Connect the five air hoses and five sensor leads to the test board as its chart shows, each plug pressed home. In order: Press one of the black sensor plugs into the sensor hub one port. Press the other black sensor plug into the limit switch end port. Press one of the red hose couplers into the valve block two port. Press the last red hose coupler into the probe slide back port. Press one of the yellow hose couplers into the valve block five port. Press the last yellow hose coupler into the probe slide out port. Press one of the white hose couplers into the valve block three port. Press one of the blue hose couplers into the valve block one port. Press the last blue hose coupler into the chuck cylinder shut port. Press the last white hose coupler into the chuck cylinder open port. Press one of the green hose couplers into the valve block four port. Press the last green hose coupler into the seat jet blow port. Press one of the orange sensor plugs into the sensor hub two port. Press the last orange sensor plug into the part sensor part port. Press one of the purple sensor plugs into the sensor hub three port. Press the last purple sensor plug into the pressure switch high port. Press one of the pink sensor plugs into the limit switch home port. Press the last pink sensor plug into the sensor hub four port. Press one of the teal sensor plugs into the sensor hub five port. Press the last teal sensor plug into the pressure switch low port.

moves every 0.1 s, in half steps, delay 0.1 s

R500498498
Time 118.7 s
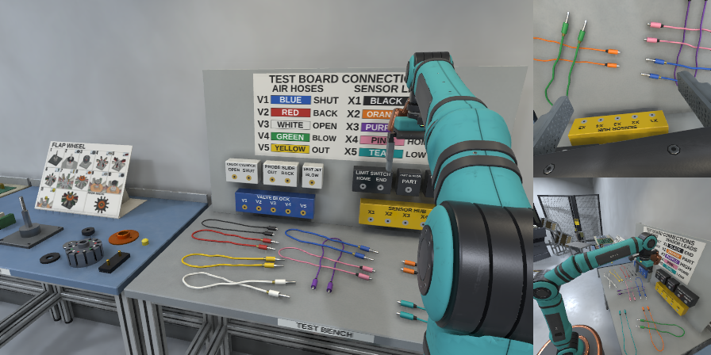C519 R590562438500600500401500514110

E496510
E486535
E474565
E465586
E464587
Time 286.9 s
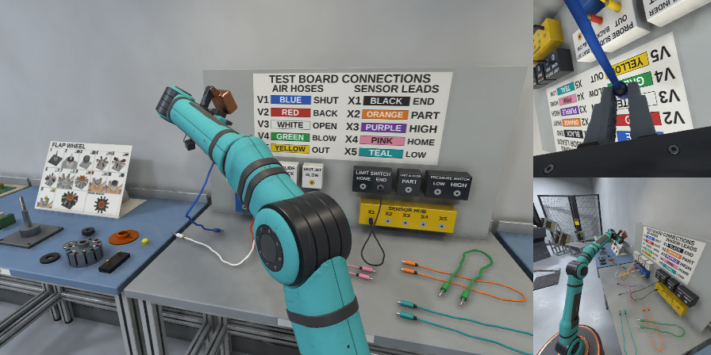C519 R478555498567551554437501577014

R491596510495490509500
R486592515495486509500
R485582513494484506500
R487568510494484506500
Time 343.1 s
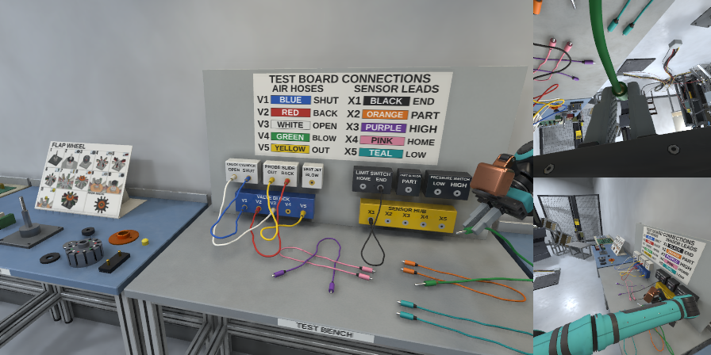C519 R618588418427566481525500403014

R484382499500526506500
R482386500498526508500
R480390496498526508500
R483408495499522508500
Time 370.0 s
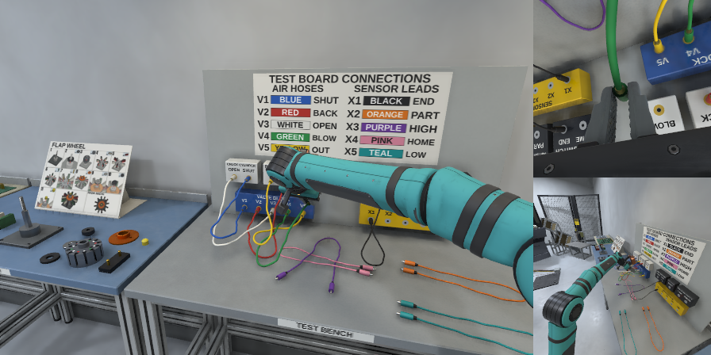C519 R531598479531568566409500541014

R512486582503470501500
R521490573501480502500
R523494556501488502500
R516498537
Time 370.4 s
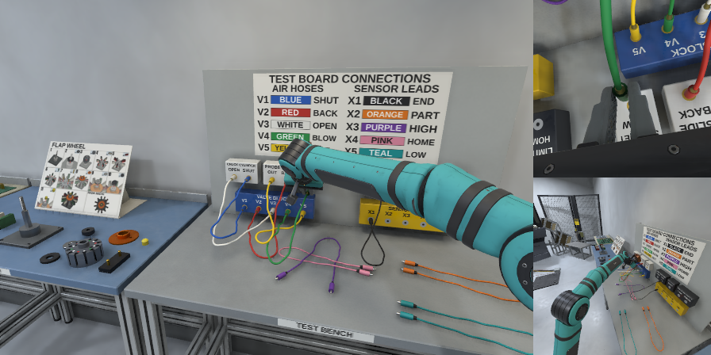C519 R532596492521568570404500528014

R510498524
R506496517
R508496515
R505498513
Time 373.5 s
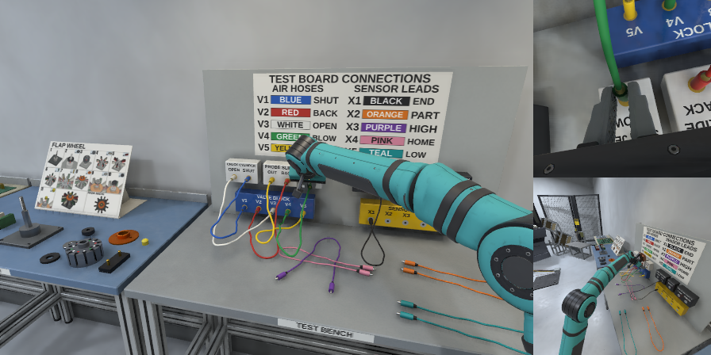C519 R535596504518567572403500525014

R504494509
R502494512
R503496514
R505496513
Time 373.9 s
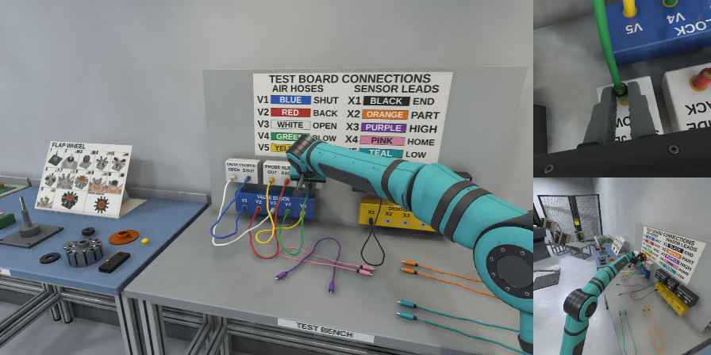C519 R536596505519567572403500525014

R505496513
R503496516
R503496516
R501496514
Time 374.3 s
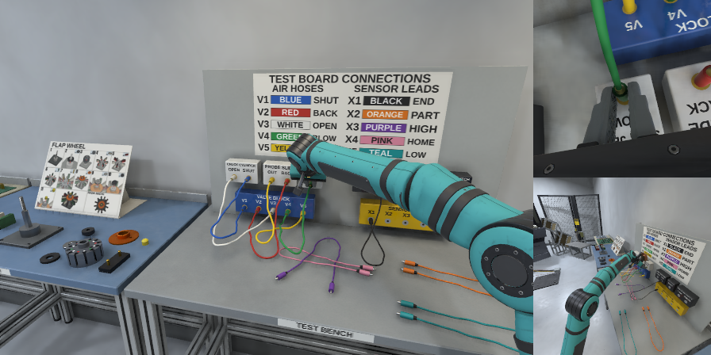C519 R536596507519567572403500525014

hold
R500496510
hold
R502496510
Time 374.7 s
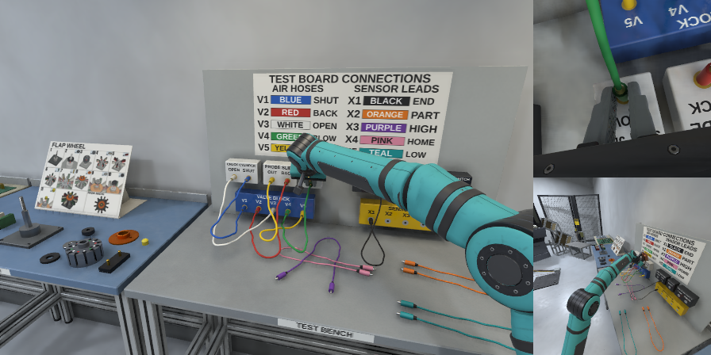C519 R537596509519567571403500525014

hold
R503494512
R500496498502500500500
hold
R500496498
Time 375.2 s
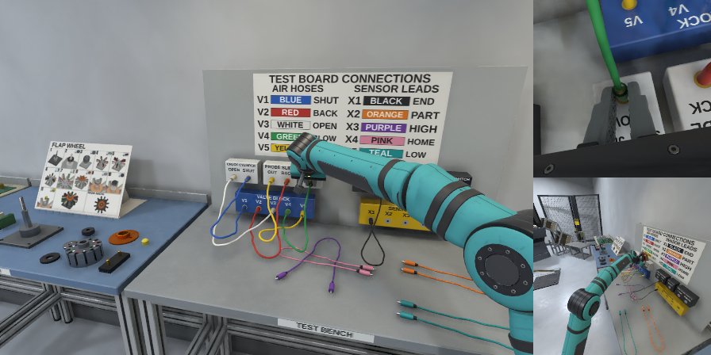C519 R537596509519568571403501526014

R500496500502498502500
hold
hold
hold
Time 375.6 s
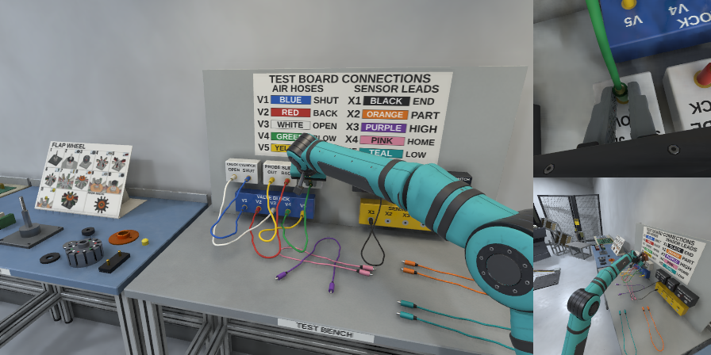C519 R537596509519567572403500525014

R500494498504498499500
hold
R499494496
hold
R499494494
hold
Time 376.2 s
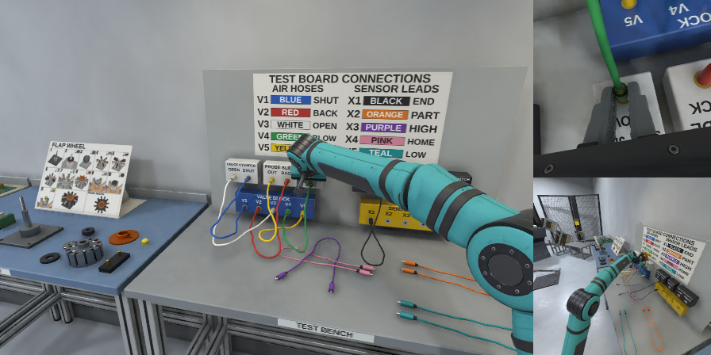C519 R537596509519566573403500525014

R498494492
hold
R498494490
hold
R502496498
R502494498
hold
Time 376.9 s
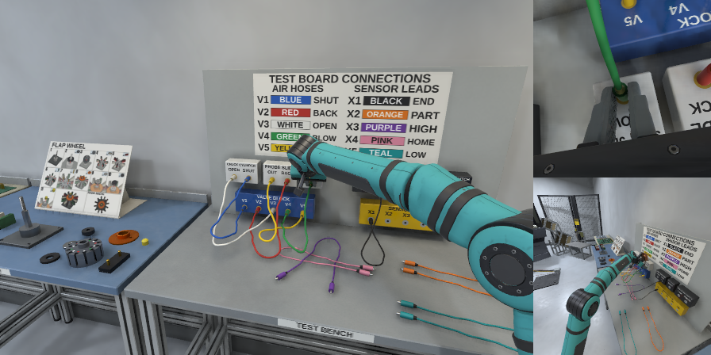C519 R537596509519566573403500525014

hold
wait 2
R499494496500500502515
R500494498500500502514
hold
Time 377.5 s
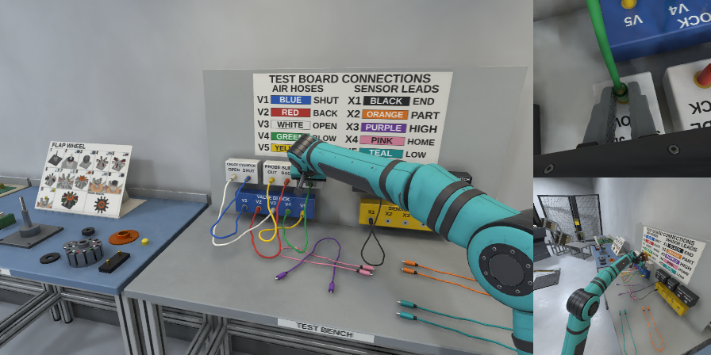C519 R537596509519566573403500525024

hold
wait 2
R501496496
R500492490
R498486482
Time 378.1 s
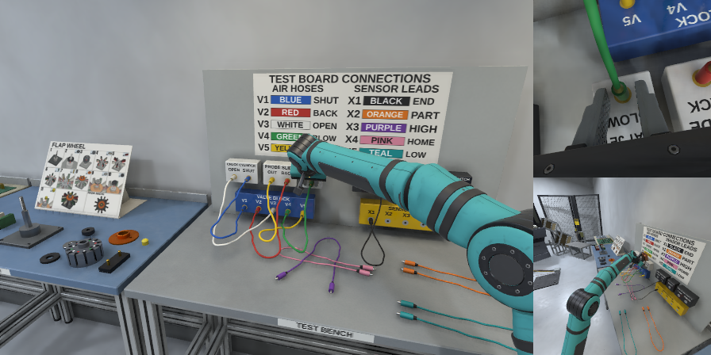C519 R536596509518566573403499525028

R496476470
R493468458
R490462451
R490466453
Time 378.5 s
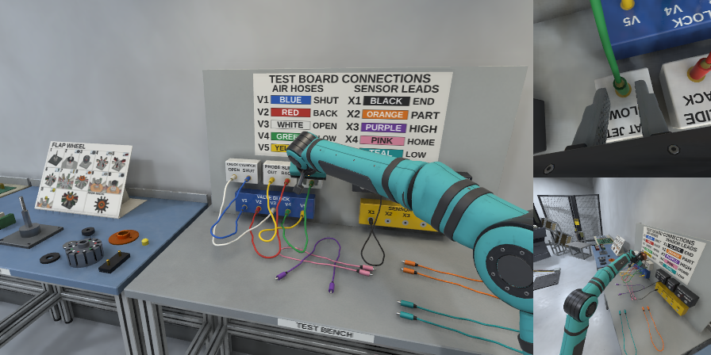C519 R536593505518566573403499525028

R493476469
hold
hold
hold
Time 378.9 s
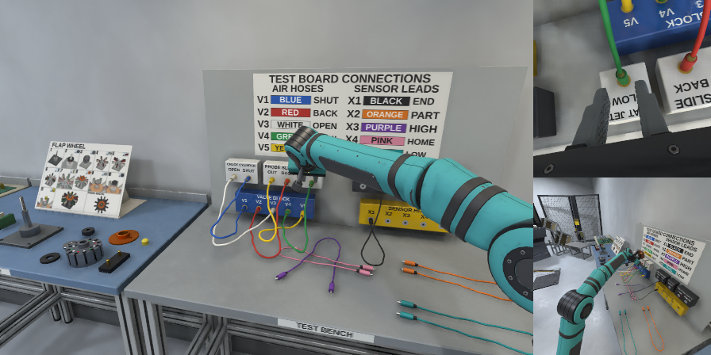C519 R534588499518566573403499525028

hold
R513486485500496500500
R526476470498492500500
R547460452496486501500
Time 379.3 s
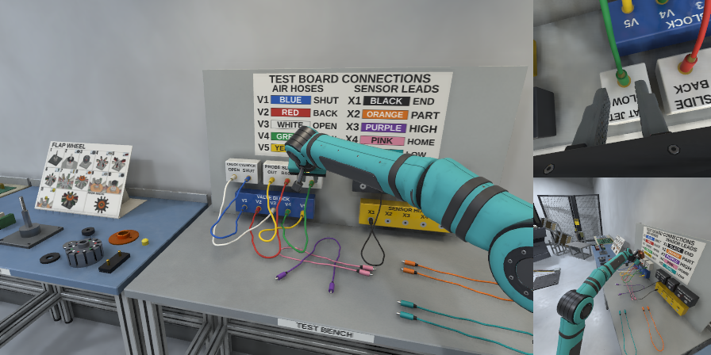C519 R535588497517567573403500523028

R563452437494480501500
R578456432494476501500
R584466432496474501500
R588482436498472500500
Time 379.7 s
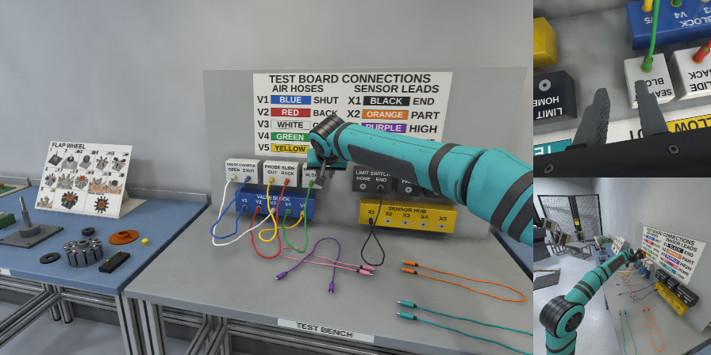C519 R546581487508569572401500511028

R589496437498470500500
R594504441498470500500
R594510446498468500500
R599516451500468500500
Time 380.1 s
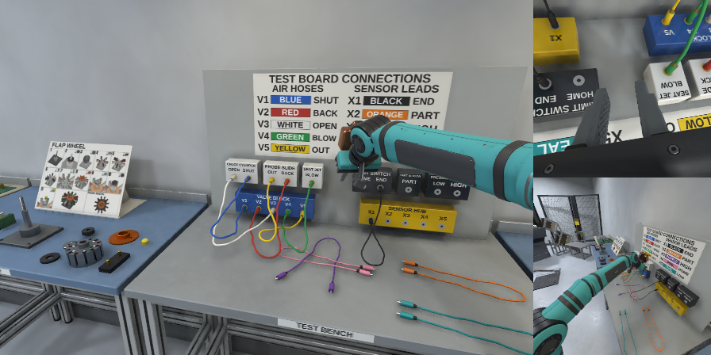C519 R562581477495569572400500493028

R604520452500466500500
R605522453500466500500
R604522456500464500500
R597526450502462501500
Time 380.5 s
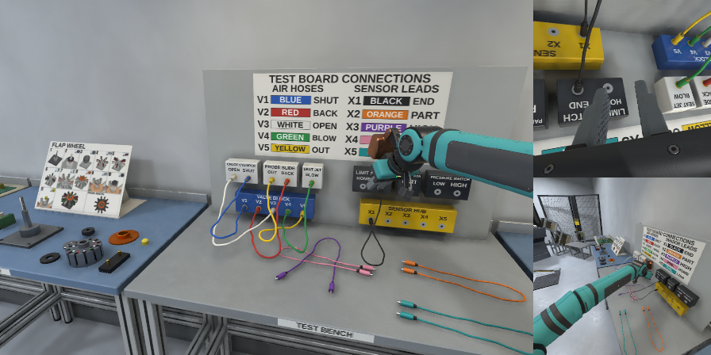C519 R580585469480569569404500472028

R592532446502460501500
R582542446502458501500
R576554453502458501500
R570568460502458501500
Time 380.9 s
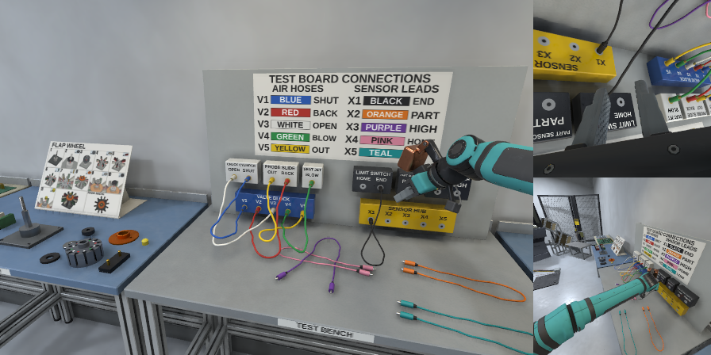C519 R596591460463568563414500449028

R567580466502458501500
R556588471502460501500
R544596475501462501500
R524600479501468501500
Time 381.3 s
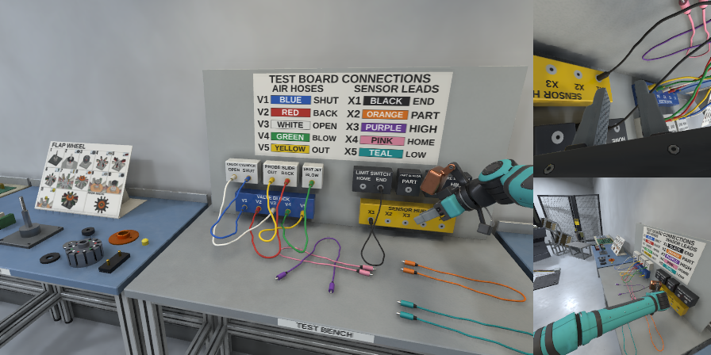C519 R608608454446567551431500428028

R507602483501474502500
R495596491500480500500
R492582496499486498503
R492562498499490498500
